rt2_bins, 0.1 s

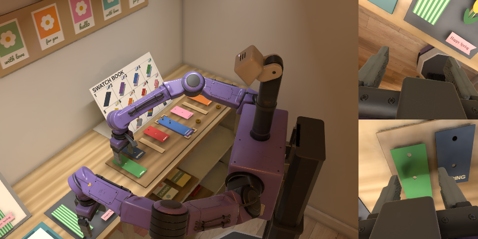R 602 -32 55, -1 -1 -100, -33 -94 1, 64. L 544 340 123, 0 0 -100, 0 -100 0, 94. Camera 69 904 1150, 22 -73 -65, -96 -28 0

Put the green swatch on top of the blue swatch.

0 128 128 127 128 128 128 81 128 128 128 128 128 128 0
